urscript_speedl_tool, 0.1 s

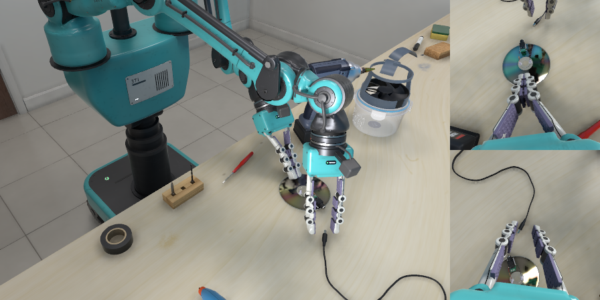R 195 573 468, 3 93 -37, -100 2 -2, 34. L 164 597 642, 36 73 -58, -85 0 -53, 0. Camera 1378, 0 64 77, 100 0 0

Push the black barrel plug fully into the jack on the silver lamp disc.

speedl(in_tool([-0.004, -0.002, 0.018, 0.00, 0.00, 0.00]), a=5) # right
rq_move(180) # right
speedl(in_tool([0.000, 0.000, 0.000, 0.00, 0.00, 0.00]), a=5) # left
rq_move(255) # left
